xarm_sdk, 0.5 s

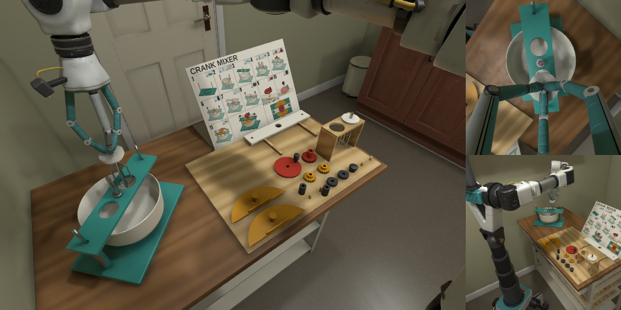R 664 -94 256, 0 16 -99, 92 -38 -6, 3, tips 0 -7 199, 6 4 199, -8 5 199. Base. Camera 216 132 616, 35 -62 -70, -89 -45 -5
arm.set_servo_cartesian([664.2, -94.2, 256.3, -176.4, -8.4, 67.4])
arm.set_gripper_position(16)
arm.move_thumb(0.0, -6.7, 199.1)
arm.move_index(6.2, 4.5, 198.8)
arm.move_middle(-8.2, 5.3, 199.0)
base.move(0.0, 0.0, 0.0)

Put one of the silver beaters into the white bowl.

arm.set_servo_cartesian([664.4, -93.3, 241.5, -176.4, -8.4, 67.4])
arm.set_gripper_position(57)
arm.move_thumb(0.0, 8.7, 192.9)
arm.move_index(-13.5, -6.8, 189.8)
arm.move_middle(11.9, -6.9, 189.8)
base.move(0.1, -0.2, 0.0)
